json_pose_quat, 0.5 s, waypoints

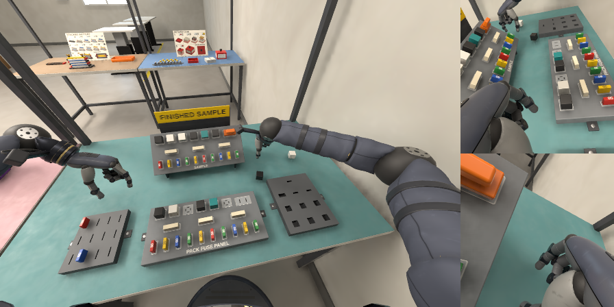R 629 -123 71, 0 2 -100, 99 -14 -1, 31, tips 15 15 124, 15 79 125, 6 43 74, -10 40 66, -21 39 60. L 387 355 140, -37 -20 -91, -49 87 0, 42, tips 15 -8 124, 15 -86 125, 6 -44 74, -10 -40 66, -22 -39 59. Base. Head 0 45. Camera 132 1 551, 71 0 -71, 0 -100 0
{"right": {"position": [0.629, -0.123, 0.071], "rotation": [0.008, -0.754, -0.657, -0.004], "gripper": 0.031, "thumb": [0.015, 0.015, 0.124], "index": [0.015, 0.079, 0.125], "middle": [0.006, 0.043, 0.074], "ring": [-0.010, 0.040, 0.066], "little": [-0.021, 0.039, 0.060]}, "left": {"position": [0.387, 0.355, 0.140], "rotation": [0.210, 0.246, -0.945, 0.053], "gripper": 0.042, "thumb": [0.015, -0.008, 0.124], "index": [0.015, -0.086, 0.125], "middle": [0.006, -0.044, 0.074], "ring": [-0.010, -0.040, 0.066], "little": [-0.022, -0.039, 0.059]}, "base": [0.000, 0.000, 0.000], "head": [0.002, 0.786]}

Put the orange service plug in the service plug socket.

{"right": {"position": [0.674, -0.119, 0.066], "rotation": [0.183, -0.616, -0.753, -0.144], "gripper": 0.041, "thumb": [0.015, 0.008, 0.124], "index": [0.015, 0.086, 0.125], "ring": [-0.010, 0.040, 0.065], "little": [-0.021, 0.039, 0.059]}, "left": {"position": [0.387, 0.354, 0.140], "rotation": [0.211, 0.245, -0.945, 0.052], "gripper": 0.041, "index": [0.015, -0.085, 0.125], "middle": [0.006, -0.043, 0.075], "little": [-0.021, -0.039, 0.059]}}
